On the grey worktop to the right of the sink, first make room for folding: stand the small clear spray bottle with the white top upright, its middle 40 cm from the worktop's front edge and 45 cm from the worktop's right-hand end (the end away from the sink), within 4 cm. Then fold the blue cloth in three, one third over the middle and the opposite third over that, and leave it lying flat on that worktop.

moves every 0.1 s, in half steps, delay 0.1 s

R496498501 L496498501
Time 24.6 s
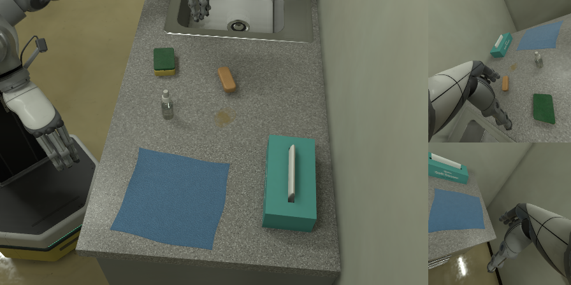C554 R420696391500600500565500424104t509490633i525612635m507613635r489613631e329657366 L484699514500600500435500576104t509510633i525388635m506387635r489387631e440707593

L496498499t501496501i500504501m500504500r500504500
L495498495t501493501i500507501m500507500r500507500
Lt501491500i500509500m500510500r500510500
Lt502490500i500510500m500510500r500510500
Lt502490500i500510500m500511500r500511500
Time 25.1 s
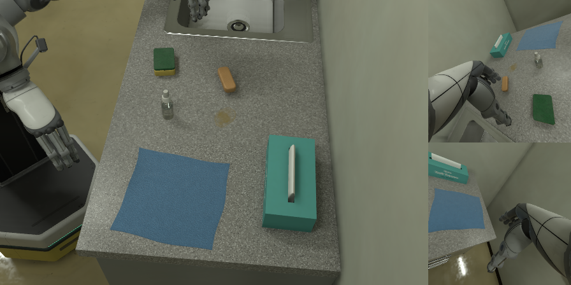C554 R420696391500600500565500424104t509490633i525612635m507613635r489613631e329657366 L484699513500600500435500576088t510501634i525397636m506396635r489396631e441706593

Lt502490500i500510500m500511500r500510500
Lt500499500i500499500m500501500r500505500
Lt500491500i500503500m500502500r500505500
Lt500499500i500501500m500502500r500502500
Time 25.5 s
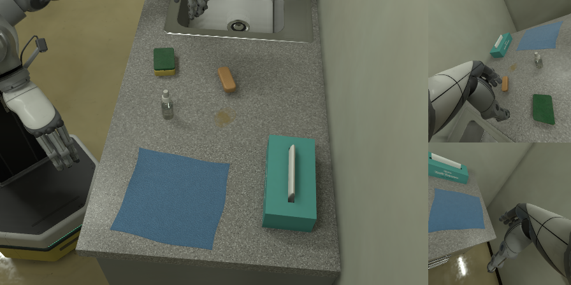C554 R420696391500600500565500424104t509490633i525612635m507613635r489613631e329657366 L484699513500600500435500576071t512492634i525404636m506405635r489406631e441707593

L494496499t501497500m500505500r500503500
Li500503500
Lt500499500r500501500
Li500499500
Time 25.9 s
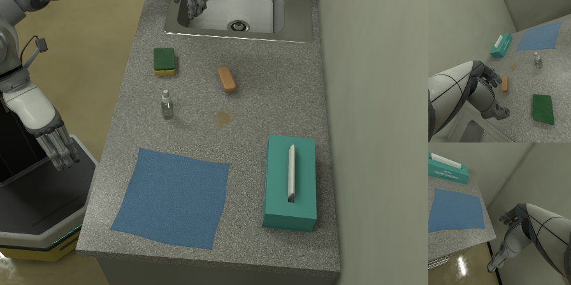C554 R420696391500600500565500424104t509490633i525612635m507613635r489613631e329657366 L483699513500600500435500576063t512489634i525409636m506410635r489410631e441706593

Lt501489499i500504499m500504499
Lt500499500i500501500m500501500
L497500495500502500500t500495500i500503500m500501500
L498504482500508500500t499505500i500499500m500498500e510504490
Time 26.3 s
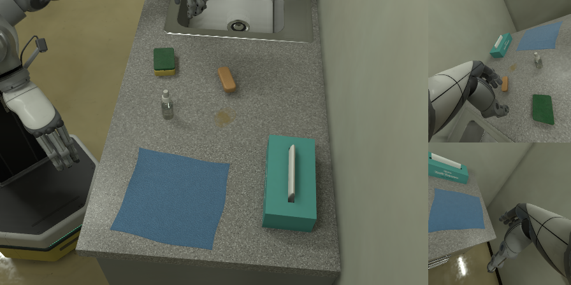C554 R420696391500600500565500424104t509490633i525612635m507613635r489613631e329657366 L483699513500600500435500576056t513484634i525411636m506412635r489410631e441706593

L497512466498514502500e518508478
L495520448498522502500m500499500e524510470
L493522432498528502500e531510463
L490524416497532503500e537510453
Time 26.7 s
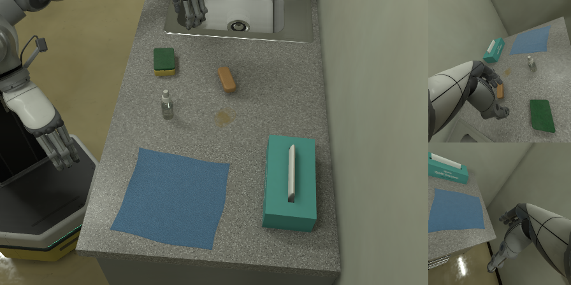C554 R420696391500600500565500424104t509490633i525612635m507613635r489613631e329657366 L483703504498600500446499584061t512487634i525410635m506410635r489410631e444708589

L486524407496536501500e541508442
L481524402496538501500e540506440
L475520401496540499500e541500434
L471518404497538497500e539498434
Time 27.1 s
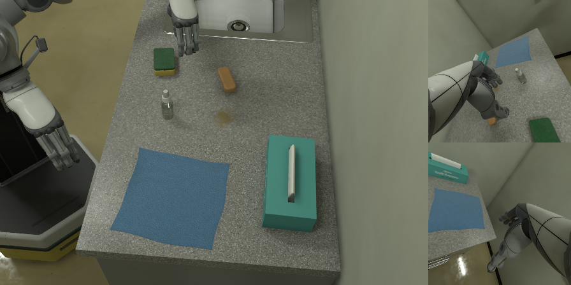C554 R420696391500600500565500424104t509490633i525612635m507613635r489613631e329657366 L480709480496600500475499597061t512488634i525410635m506410635r489410631e455708574

L470514410497536497500e535496435
L468510419497532497500e530490440
L471508433497528497500e523486454
L476506448497522497500e518488459
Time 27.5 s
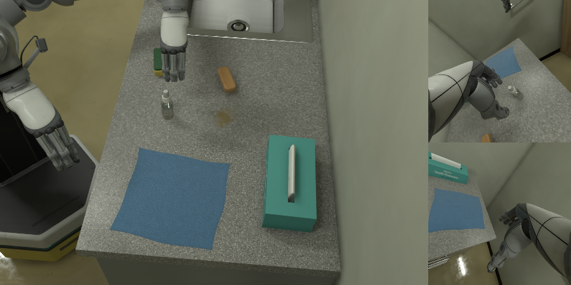C554 R420696391500600500565500424104t509490633i525612635m507613635r489613631e329657366 L475712464499600501497499600061t512488634i525410635m506410635r489410631e461705564

L482502463498516498500e513492473
L487500476498510498500e508496480
Le504500489
L496498499
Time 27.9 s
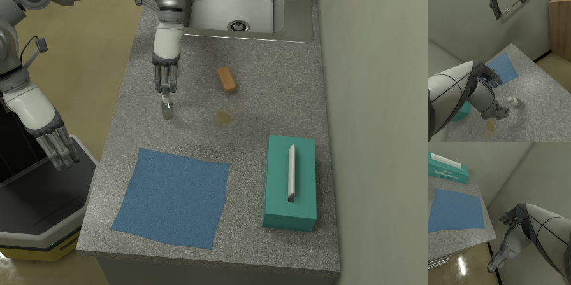C554 R420696391500600500565500424104t509490633i525612635m507613635r489613631e329657366 L472713456500600500508499600061t512488634i525410635m506410635r489410631e464702558

hold
hold
L495528503t500499500i500501500r500501500
L491558506500502500500t501495500i500504500m500504500r500504500
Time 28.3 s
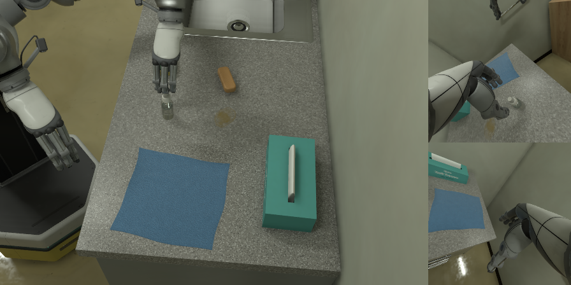C554 R420696391500600500565500424104t509490633i525612635m507613635r489613631e329657366 L472714457500600500508500600061t512488634i525410635m506410635r489410631e464703558

L493576506t501492500i500508500m500507500r500508500
L497580503t502490500i500510500m500510500r500510500
L496572501t502490500i500510500m500511500r500510500
L498556498t501491500i500510500m500511500r500510500
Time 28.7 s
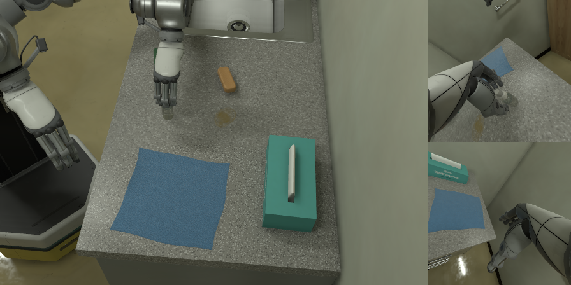C554 R420696391500600500565500424104t509490633i525612635m507613635r489613631e329657366 L472733457500600500509500600039t514477634i525421635m506421635r489421631e460713563

L498536498t501491500i500505500m500510500r500505500
L496522501t500498500i500505500m500505500r500505500
L496510501i500502500m500500499r500506500
Lt500494498i500505499m500501499
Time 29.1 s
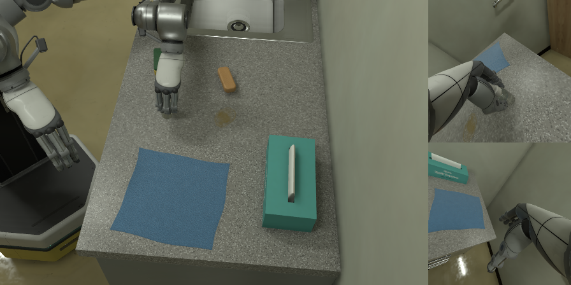C554 R420696391500600500565500424104t509490633i525612635m507613635r489613631e329657366 L471739457500600500509500600028t515473634i525428636m506429635r489429631e459716563

Lt501486496i499507498m500503499
Lt500490497i499505498m500502499
Lt500490498i499507498m500503499r500502500
Lt500491498
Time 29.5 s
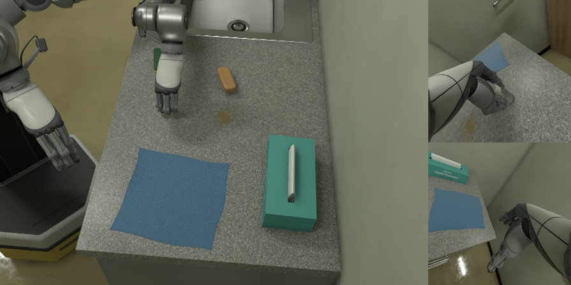C554 R420696391500600500565500424104t509490633i525612635m507613635r489613631e329657366 L472739457500600500509500600026t515470633i525427635m506429635r489432631e459716563

Lt500491498
Lt500491498
Lt500490498
Lt500490498
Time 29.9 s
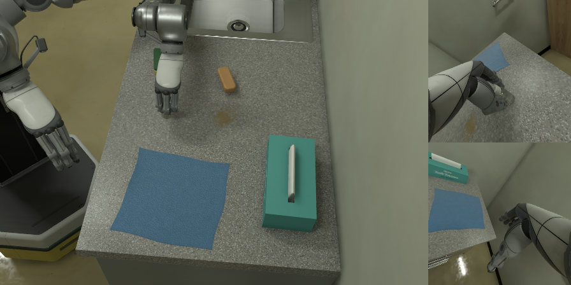C554 R420696391500600500565500424104t509490633i525612635m507613635r489613631e329657366 L472739457500600500509500600026t515471633i525428635m506429634r489434631e459716563

Lt500490498
Lt500490498
L496494501t500490498
L496476501t500490498
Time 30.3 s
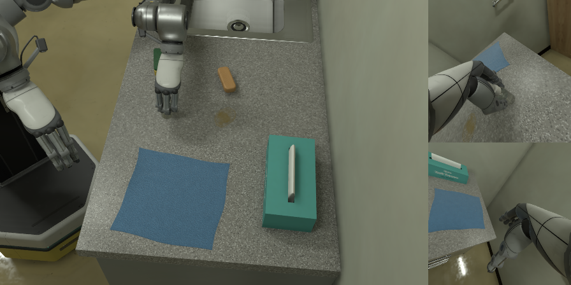C554 R420696391500600500565500424104t509490633i525612635m507613635r489613631e329657366 L472739457500600500509500600026t515470634i525428635m506429635r489434631e459716563

L500454500t500490498
L515434501t500490498i499508499m500503500
L533426501t500490497i499509498r500501500
L560448501498502500500t500490498i499510498m500503500
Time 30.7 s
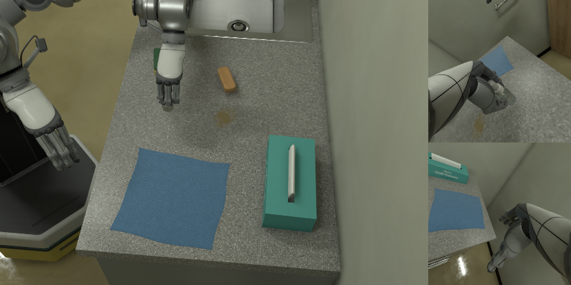C554 R420696391500600500565500424104t509490633i525612635m507613635r489613631e329657366 L475726457500600500509500600024t515469634i525427636m506432634r489434631e462709561

L584478500t500489497i499511497r500502500
L595496502500502500500t500487497i499512497m500502499
L595498502t500486496
L594498500t500485496i498513497m500502500
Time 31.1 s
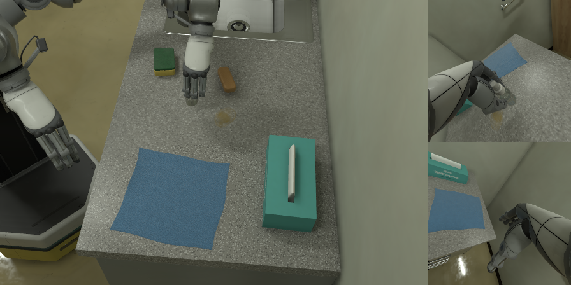C554 R420696391500600500565500424104t509490633i525612635m507613635r489613631e329657366 L493724458499600500511501599023t515469634i525428636m506433634r489436631e464708556

L594498500502502498500t500486496i498512497
L594498500t500487497
L596498500t500489497i499511497m500501499
L594502500499502496500t500490498i499510498
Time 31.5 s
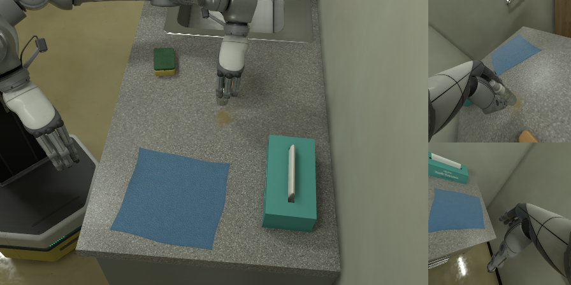C554 R420696391500600500565500424104t509490633i525612635m507613635r489613631e329657366 L515724458498600500512500599022t515469634i525427636m506434635r489436631e467707545

L588512501t499492498i499509498m500499500
L560536501t499492499
L529556500502500498500t499493499i499508498
L510554500t499493498
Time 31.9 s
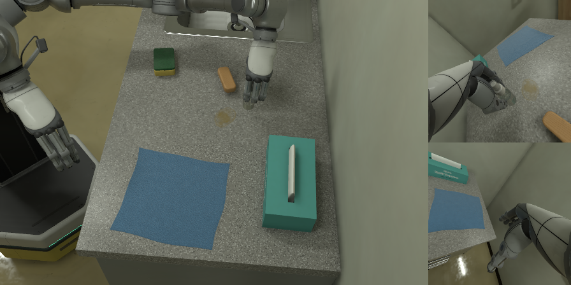C554 R420696391500600500565500424104t509490633i525612635m507613635r489613631e329657366 L531732458498600499513501599024t515470634i526428636m506433634r489436631e470706530

L500542502t499494498i499507498
L496528501t499496499i499506499
L496514499t500496499
Lt500495499i499505499
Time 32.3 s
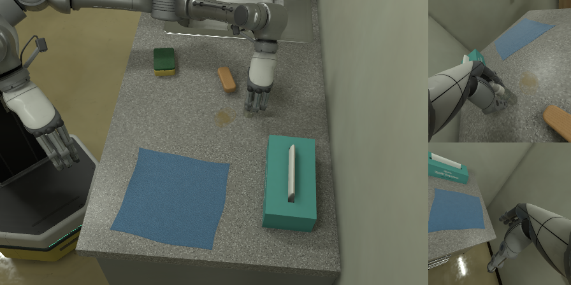C554 R420696391500600500565500424104t509490633i525612635m507613635r489613631e329657366 L532738458499600500513501599024t515471634i525428636m506433634r489436631e469709531

L496504501t500494499
Lt500493498
Lt500492498i499506498
L496498501t500491498i499507498
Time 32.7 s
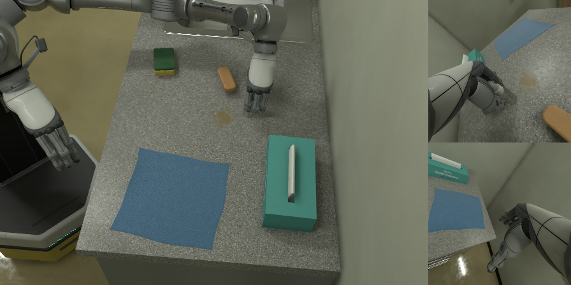C554 R420696391500600500565500424104t509490633i525612635m507613635r489613631e329657366 L532739458499600500513500599024t515471634i525428636m506433634r489436631e469709531

Lt500491498
Lt500491498
Lt500491498
L496496501t500491498
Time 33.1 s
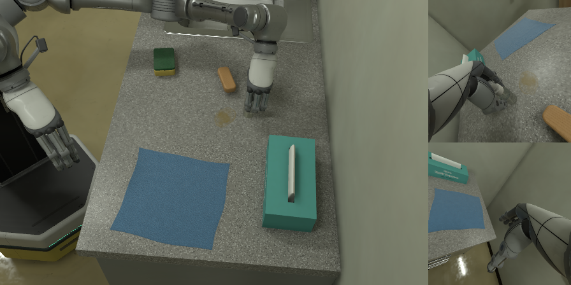C554 R420696391500600500565500424104t509490633i525612635m507613635r489613631e329657366 L532739458499600500513500599024t515471634i525428636m506433634r489436631e469709531

Lt500491498
Lt500491498
Lt500491498
Lt500492498
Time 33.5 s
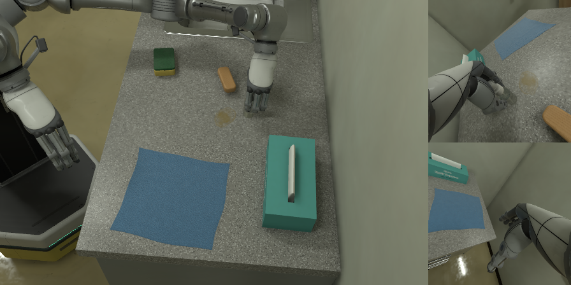C554 R420696391500600500565500424104t509490633i525612635m507613635r489613631e329657366 L532738458499600500513500599024t515471634i525428636m506433634r489436631e469709531

R503504503500502500500t501503501i500497501m500496500r500496500 L496498501t500496499i500503499
R510510510500506500500t501507501i500493501m500493500r500493500 Lt500501500i500499500
R520518518500510500500t502510500i500490500m500490500r500490500 Lm500499500r500499500
R526524525500512498500t502510500i500490499m500490500r500490500 Lt500501500
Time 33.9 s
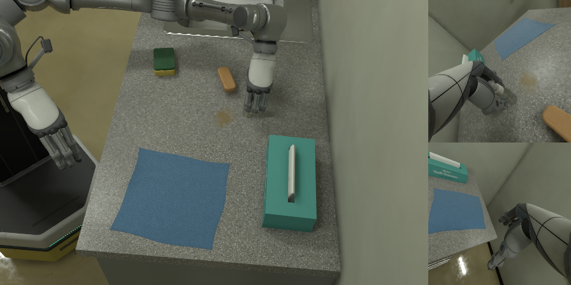C554 R423698393500600500561500421091t510498634i525604636m506605635r489606631e333657368 L532738458499600500513500599026t515472634i525427636m506433634r489436631e469709531

R528528527500512498500t501509500i500491499m500489500r500490500 Lt500501500i500499500m500498500r500498500
R530528526500514500500t501509500i500491500m500489500r500490500 Lt500502500i500498500m500498500r500498500
R530528524500514500500t502510500i500491500m500489500r500489500 L496478501t499505500i500494500m500494500r500494500
R530528526500514498500t502510500i500490500m500490500r500489500 L496450501t499507500i500493500m500489501r500490500
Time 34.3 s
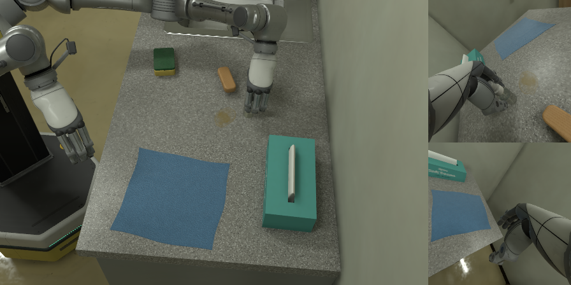C554 R429704398500600500554501416069t512508634i525593635m506593635r489594631e340659372 L532738458499600500513500599029t515474634i525425636m506431634r489433631e469709531

R528528525500514498500t502510500i500490500m500490500r500489500 L496422499t499505500r500490500
R528528525500514500500t502510500i500489500m500489500r500490500 L496404499r500490500
R530528526500512500500t502509500i500489500m500489500r500490500 L489406486m500498500
R530528526500512498500t501509500i500495500m500495500r500495500 L478420464500502500500
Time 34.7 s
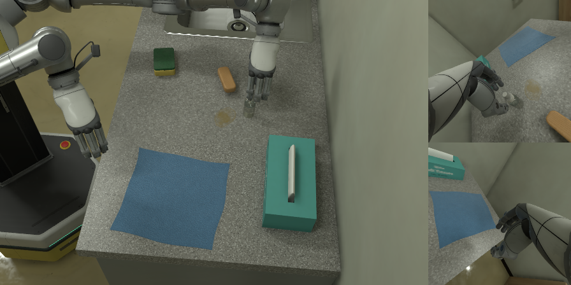C554 R437712405499600501544501410040t514522634i525578635m506577635r489578631e352662381 L531719457499600500513501599044t514479634i525419636m506420635r489420631e471699527

R530528524500514498500t500502500i500496500m500496500r500496500 L466450440m500499500
R530528524500514498500t500503500 L456482421500502498500
R530528526498514500500i500497500 L453506414500504498500
R528528527498514500500t501511498i500494499m500497499e542510550 L452512412
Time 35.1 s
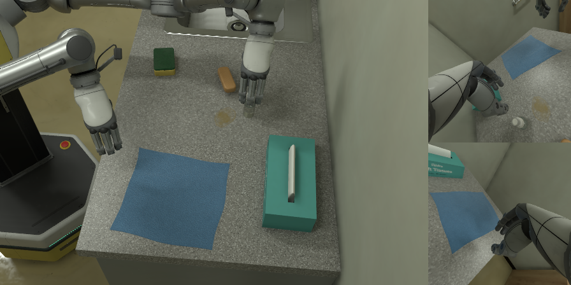C554 R444718409500600500535501406032t515526634i525574635m506574635r489575631e358665387 L525713443500600500515500599044t514480634i525419636m506419635r489419631e471697520

R528528527500514498500t500501500i501500500m500500499e537506549 L455520416500502500500
R528530525500512498500i500501500m500501500 L454532420500502500500
R525532523500512498500 L460548427500504500500
R523536522500514498500 L466568440
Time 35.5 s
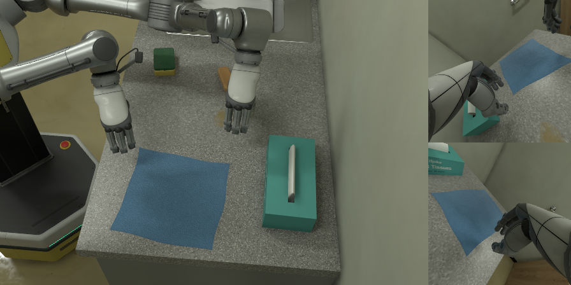C554 R451725415499600500525500403028t515528634i525573635m506573635r489574631e366667398 L516720425500600501517500599044t514480634i525419636m506419635r489419631e470702510

R521538520500514498500 L471574451498502498500
R518540519500514498500 L475572458498502498500
R516540515500512498500 L478558466
R513538512500512500500e520544537 L482544475
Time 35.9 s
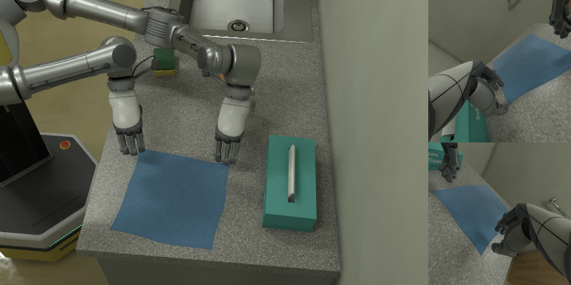C554 R457735420500600500513500401029t515528634i525573635m506574635r489574631e374674409 L510737413500600500519500598044t514480634i525419636m506419635r489419631e467712503

R508532510500510500500e519538533 L486526485e497510486
R506526509500508498500
R501514506 L496498501
hold
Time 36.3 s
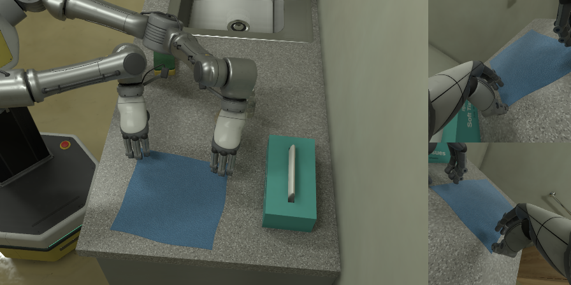C554 R459741421500600500507500400029t515528634i525573635m506574635r489574631e376679413 L509741411500600500519500598044t514480634i525419636m506419635r489419631e467714502

R498498500
hold
Li500502499
R494504501 L498502500t501496500i500505499m500504500r500504500
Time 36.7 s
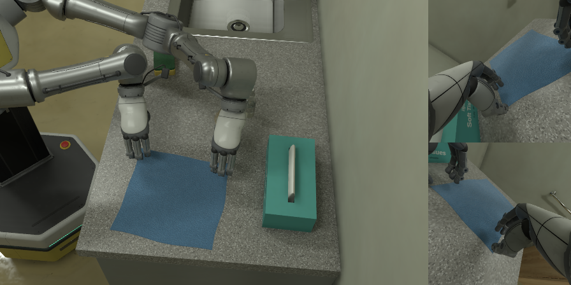C554 R459741421500600500507500400029t515528634i525573635m506574635r489574631e376680414 L509741411500600500519500598044t514480634i525419636m506419635r489419631e467714503

R495512503 L498510502500502500500t501495500i500506500m500505500r500505500
R496516501 L497514503m500505500r500505500
R496512501 L496512501t501496500i500503500m500504500r500504500
L496504501t500499500m500501500
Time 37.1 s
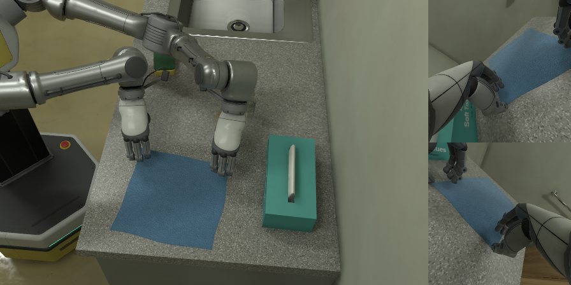C554 R459744422500600500507500400029t515528634i525573635m506574635r489574631e376681414 L509744411500600500520500598034t514475634i525425636m506425635r489424631e466715503

Lt500493499i499504499m500502499
L496496501t500499500i499500500m500501500
R496500501 L496500501t500497500i500502500m500502500
L496502501t500492498i500504499m500503499
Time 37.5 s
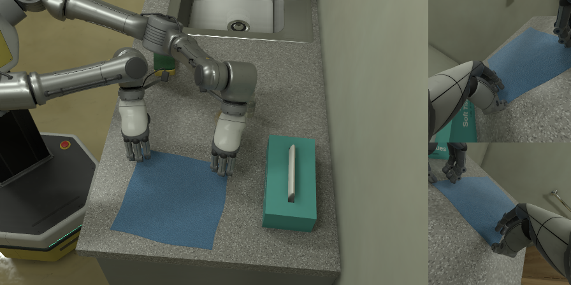C554 R459744422500600500507500400029t515528634i525573635m506574635r489574631e376682414 L509744411500600500520500598028t515471634i525427635m506427635r489426631e466716503

R496502501 L498502500t500501500i500499500m500499500
hold
R496500501 L496500501
R496500501
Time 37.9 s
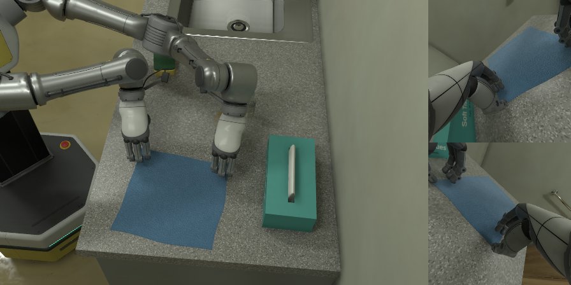C554 R459745422500600500507500400029t515528634i525573635m506574635r489574631e376682414 L509745411500600500520500598028t515471634i525427635m506426635r489426631e466716503

L496500501
R496500499 L496500501
R496502499 L496502501
hold
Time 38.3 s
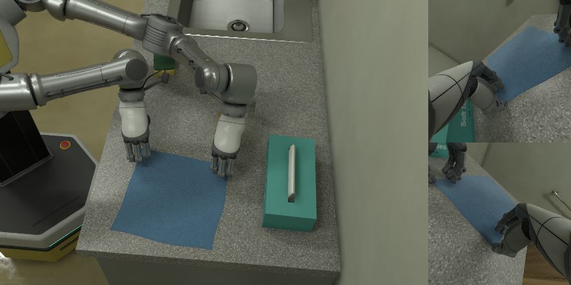C554 R459745422500600500507500400029t515528634i525573635m506574635r489574631e376682414 L509746411500600500520500598029t515472634i525427635m506426635r489426631e466716503

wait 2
L496498501
R498500500 L496500501
R498502500 L496502501
hold
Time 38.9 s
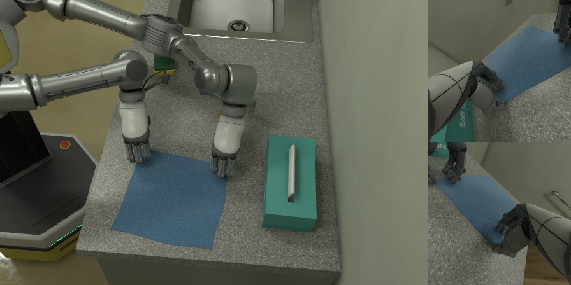C554 R459746422500600500507500400029t515528634i525573635m506574635r489574631e377683414 L509747411500600500520500598029t515472634i525427635m506426635r489426631e466717503

R496500501 L496500501
L496502501
R496500501
L498500500
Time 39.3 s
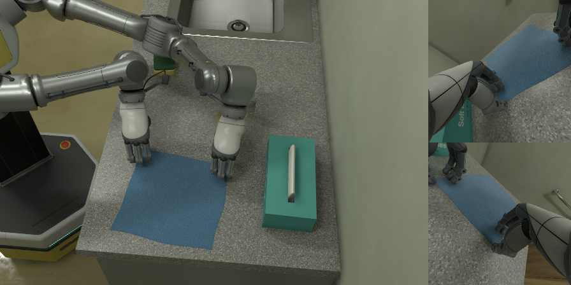C554 R459747422500600500507500400029t515528634i525573635m506574635r489574631e377683414 L509747411500600500520500598029t515472634i525427635m506426635r489426631e466717503

hold
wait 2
L496498501
R496500501 L496500501
R496502499 L496502501
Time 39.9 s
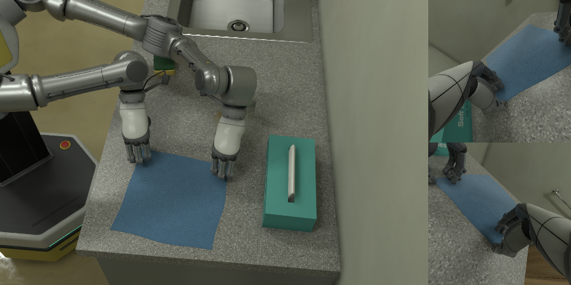C554 R459747422500600500507500400029t515528634i525573635m506574635r489574631e377683414 L509748411500600500520500598029t515472634i525427635m506426635r489426631e466717503

L496502501
R496500501
L496502501
R496500501
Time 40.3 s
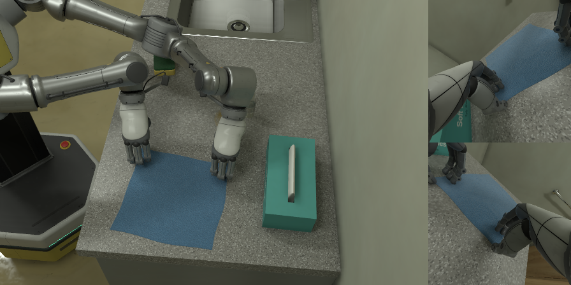C554 R459748422500600500507500400029t515528634i525573635m506574635r489574631e377683414 L509748411500600500520500598029t515472634i524427635m506426635r489426631e466718503

hold
Lt500501501i501499501
hold
Lm500500501
hold
R498502500
hold
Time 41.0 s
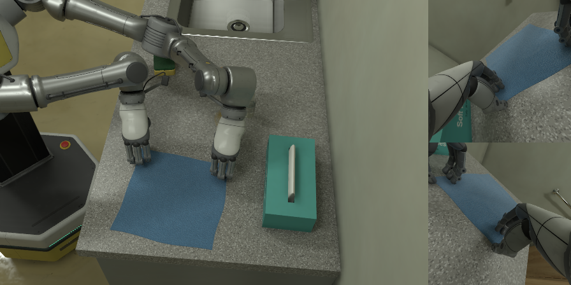C554 R459748422500600500507500400029t515528634i525573635m506574635r489574631e377684414 L509748411500600500520500598029t515472634i525427636m506427636r489426631e466718503

Li500498500
R496502501i500501500 L498504500
hold
Ri500501501 Lt500501500m500499500
R498502498
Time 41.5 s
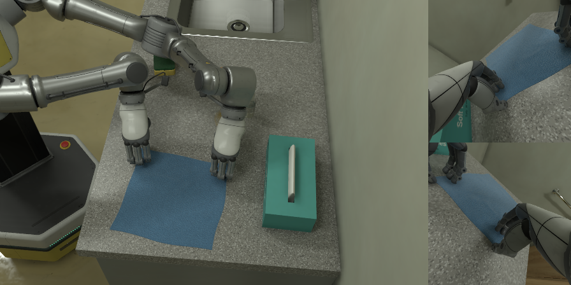C554 R458748422500600500507500400029t515528634i525573635m506574635r489574631e377684414 L509748411500600500520500598030t515472634i525426635m506426635r489426631e466718503

Lm501499500
hold
Ri501500500m500501501
Rt501504500i500496500m500497500r500496500 Lt501496500i500504500m500504500r500504500
Rt501505500i500495500m500496500r500495500 Lt501495500i500505500m499505500r500505500
Ri500495500m500495500r500495500 Li500505500m499505500r500505500
Rt501504500i500494500m500496500r500495500 Lt501494500i500505500m500505500r500505500
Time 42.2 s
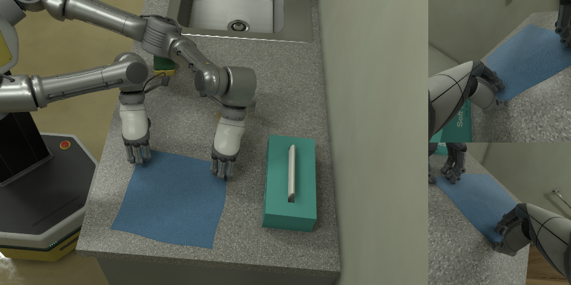C554 R459748421501600500507500400022t515531634i525569636m506570635r489570631e377684414 L509748411500600500520500598024t515471635i525430635m507430635r489430631e466718503

Rt501504500i500495500m500496500r500495500 L496504501t501494500i500505500m500505500r500505500
Ri500494500m500496500r500495500 Lt501493500i500505500m500505500r500505500
Rt501504500i500494500m500496500r500495500 Lt501492499i500505500m500505500r500505500
Rt501504500i500494500m500496500r500495500 Lt502491499i500505500m500505500r500505500
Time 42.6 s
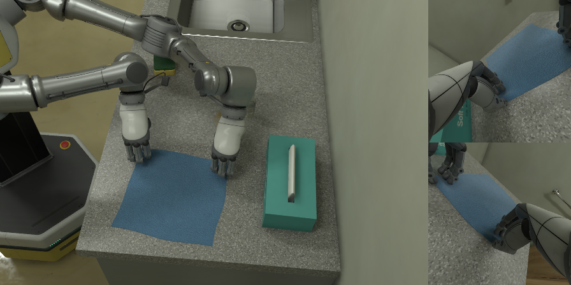C554 R459748422501600500507500400012t516536634i525562636m506565635r489564631e377684414 L509748411500600500520500598016t515468635i525436636m506436635r489436631e466717503

Ri500494500m500496500r500495500 Lt502491499i500506500m500505500r500505500
Rt501504500i500494499m500496500r500495500 Li500506500m500505500r500505500
Rt501504500i500494499m500496500r500495500 Lt501495500i500506500m500505500r500505500
Rt501504500i500495499m500496500r500494500 Lt501495500i500506499m500505500r500505500
